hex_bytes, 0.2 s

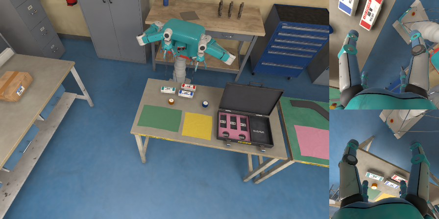R 33 1115 1444, 0 100 0, 90 0 -44, 126, tips 0 -73 123, 72 0 123, 0 72 123, -72 0 123. L 317 1137 1306, 0 100 0, -90 0 44, 126, tips 0 73 123, 73 0 123, 0 -73 123, -73 0 123. Base. Camera 1360, 0 82 58, 100 -1 0

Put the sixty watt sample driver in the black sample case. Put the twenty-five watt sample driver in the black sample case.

7FC8008018008008000008008008008008008008008008008008008008087F57FB80080080000080080080080080080080080080080080080095F7E6918
